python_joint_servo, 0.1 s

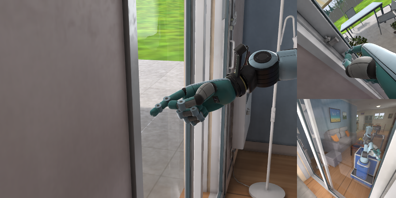R joints -9 -29 14 115 60 30 13, 706 222 1174, 20 90 -40, 95 -27 -13, 0, tips 39 93 113, 37 130 145, 6 48 76, -12 44 70, -26 45 65. Camera 505 997 1488, 33 -89 -31, -94 -34 -3
arm.servo_j([-0.149, -0.509, 0.251, 2.006, 1.056, 0.527, 0.219])
arm.gripper.move(0.000)
arm.move_thumb(0.039, 0.093, 0.113)
arm.move_index(0.037, 0.130, 0.145)
arm.move_middle(0.006, 0.048, 0.076)
arm.move_ring(-0.012, 0.044, 0.070)
arm.move_little(-0.026, 0.045, 0.065)

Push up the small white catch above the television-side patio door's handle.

arm.servo_j([-0.128, -0.586, 0.246, 2.084, 1.031, 0.538, 0.244])
arm.move_thumb(0.039, 0.092, 0.113)
arm.move_index(0.035, 0.130, 0.145)
arm.move_ring(-0.011, 0.044, 0.070)
